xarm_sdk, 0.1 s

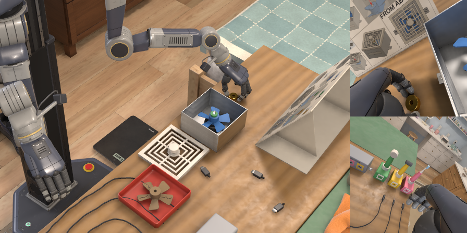R 385 -356 303, 0 0 -100, 96 -29 0, 62, tips 14 8 125, 21 85 125, 4 86 125, -12 86 122, -28 88 109. L 449 431 15, 0 0 -100, -98 -20 0, 34, tips 15 -22 125, 24 -71 126, 6 -72 125, -10 -40 66, -21 -39 60. Base. Camera 1098 -906 1465, -38 57 -73, 82 58 2
right.set_servo_cartesian([385.5, -355.9, 303.5, 179.9, -0.2, 73.0])
right.set_gripper_position(551)
right.move_thumb(14.5, 8.4, 124.6)
right.move_index(21.0, 85.4, 125.4)
right.move_middle(4.0, 85.8, 125.3)
right.move_ring(-12.4, 86.2, 121.7)
right.move_little(-27.9, 87.7, 109.5)
left.set_servo_cartesian([449.4, 430.9, 15.3, -179.8, 0.1, -78.3])
left.set_gripper_position(302)
left.move_thumb(15.4, -22.4, 124.6)
left.move_index(23.6, -71.1, 125.7)
left.move_middle(5.9, -71.8, 125.4)
left.move_ring(-9.9, -40.1, 66.4)
left.move_little(-21.5, -39.0, 59.8)
base.move(0.0, 0.0, 0.0)

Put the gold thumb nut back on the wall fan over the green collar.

right.set_servo_cartesian([385.6, -355.8, 303.4, 179.9, -0.2, 73.1])
right.set_gripper_position(552)
right.move_thumb(14.6, 8.3, 124.6)
right.move_index(21.0, 85.7, 125.3)
right.move_middle(4.1, 85.9, 125.4)
right.move_ring(-12.5, 86.0, 121.7)
left.set_servo_cartesian([449.7, 430.6, 15.6, -180.1, -0.1, -78.9])
left.set_gripper_position(224)
left.move_thumb(15.4, -27.4, 124.5)
left.move_index(23.6, -65.1, 125.7)
left.move_middle(5.9, -66.8, 125.4)
left.move_ring(-10.0, -40.0, 66.5)
left.move_little(-21.2, -39.0, 59.9)
base.move(0.0, -0.1, 0.0)
